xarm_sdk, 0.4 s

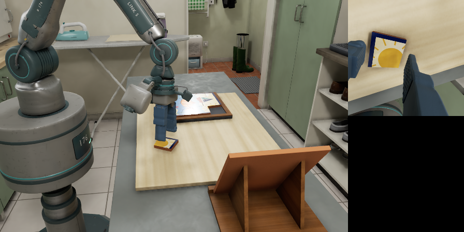R 490 -156 920, -5 -19 -98, -30 -93 19, 62. Base. Camera 627 -900 1355, -12 89 -44, 99 12 -2
arm.set_servo_cartesian([490.4, -155.7, 919.8, 168.9, -0.6, -17.7])
arm.set_gripper_position(583)
base.move(0.0, 0.0, 0.0)

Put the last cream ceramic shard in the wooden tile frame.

arm.set_servo_cartesian([489.9, -155.7, 894.2, 168.9, -0.5, -17.8])
